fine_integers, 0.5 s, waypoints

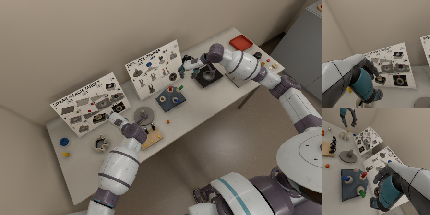R 799 -21 207, 7 3 -100, 53 85 7, 45, tips 22 25 153, 33 90 154, 9 91 154. L 660 499 225, 39 7 -92, -69 -64 -34, 44, tips 21 -26 153, 33 -90 154, 9 -91 154. Base. Camera 208 386 1142, 42 -14 -90, -38 -93 -3
79926,-2101,20694,8534,29588,815,4504,2157,2512,15273,3349,9024,15409,926,9088,15415,65965,49861,22524,-26137,11923,-4924,4436,2139,-2570,15334,3345,-9034,15450,900,-9057,15417,0,0,0

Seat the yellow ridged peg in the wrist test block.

79942,-2101,20677,8535,29592,804,4497,2170,2458,15275,3331,9009,15403,924,9093,15411,66327,68226,21598,-30105,4841,-3093,4446,2153,-2503,15334,3306,-9101,15442,897,-9059,15413,0,0,0
